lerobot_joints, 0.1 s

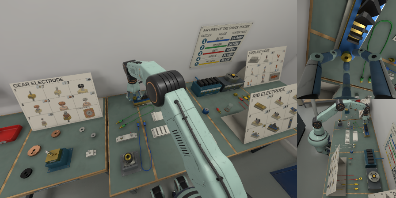R joints -9 48 55 -2 67 -161, 630 98 61, 1 0 -100, -98 17 -1, 35, tips 0 -25 147, 22 13 147, -22 13 147. Torso joints 222. Base. Camera 51 185 650, 66 -22 -72, -32 -95 0
{"j1.pos": -8.7, "j2.pos": 48.3, "j3.pos": 54.6, "j4.pos": -1.9, "j5.pos": 67.0, "j6.pos": -160.6, "grip.pos": 24, "thumb_x.pos": 0.0, "thumb_y.pos": -25.5, "thumb_z.pos": 146.6, "index_x.pos": 21.5, "index_y.pos": 12.9, "index_z.pos": 146.6, "middle_x.pos": -21.8, "middle_y.pos": 12.7, "middle_z.pos": 146.6, "t1.pos": 221.6, "forward.pos": 0.0, "left.pos": 0.0, "turn_left.pos": 0.0}

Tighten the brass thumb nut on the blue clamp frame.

{"j1.pos": -8.7, "j2.pos": 48.2, "j3.pos": 54.7, "j4.pos": -1.9, "j5.pos": 67.0, "j6.pos": -163.1, "grip.pos": 24, "thumb_x.pos": 0.0, "thumb_y.pos": -25.5, "thumb_z.pos": 146.7, "index_x.pos": 20.8, "index_y.pos": 12.5, "index_z.pos": 146.5, "middle_x.pos": -21.3, "middle_y.pos": 12.9, "middle_z.pos": 147.0, "t1.pos": 221.6, "forward.pos": -0.2, "left.pos": -0.1, "turn_left.pos": 0.0}
